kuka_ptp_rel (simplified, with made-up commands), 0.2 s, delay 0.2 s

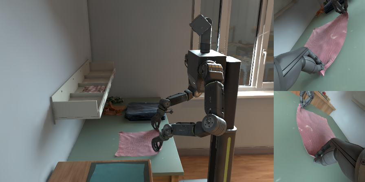R joints -18 24 -20 110 23 -48 -14, 340 -138 28, 0 0 -100, 80 60 0, 0, tips 13 30 106, 18 41 105, 2 41 106, -11 38 102, -23 39 91. L joints 7 48 -55 106 22 -35 19, 365 153 29, 0 0 -100, -78 63 0, 0, tips 12 -36 104, 17 -42 105, 4 -38 105, -11 -38 103, -23 -40 91. Torso joints 842. Base. Camera 527 1508 867, -3 -95 -31, -100 3 -2

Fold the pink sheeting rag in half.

R: PTP_REL {A1 -0.14, A2 -0.29, A3 0.19, A4 0.56, A5 -0.57, A6 -0.58, A7 0.61}
L: PTP_REL {A1 -0.41, A2 0.01, A3 0.45, A4 0.54, A5 -0.45, A6 -0.56, A7 0.71}
